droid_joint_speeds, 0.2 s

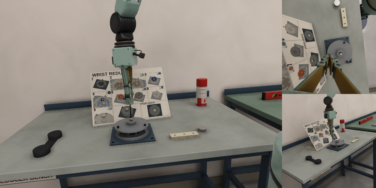R joints 55 33 114 0 33 -37, 423 -560 146, 0 0 -100, 30 95 0, 4. Torso joints 153. Base. Camera 428 221 367, -8 -97 -25, -99 9 -6

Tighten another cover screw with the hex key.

[0.00, 0.00, -0.01, -0.02, 0.02, 0.63, 1.00, 0.000, 0.000, 0.000, 0.00]
